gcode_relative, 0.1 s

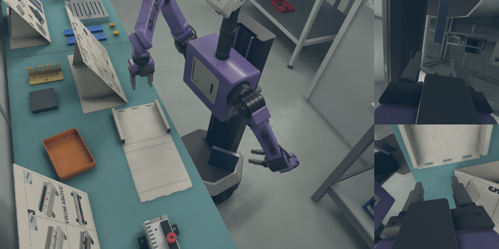R 418 -55 970, 0 0 -100, 98 -20 0, 61. L -114 244 450, 58 -76 -31, 80 61 0, 61. Base. Camera 848 800 1820, -42 -51 -75, -83 54 10

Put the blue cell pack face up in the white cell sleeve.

T2 G91 G1 X0.0 Y0.0 Z-7.1
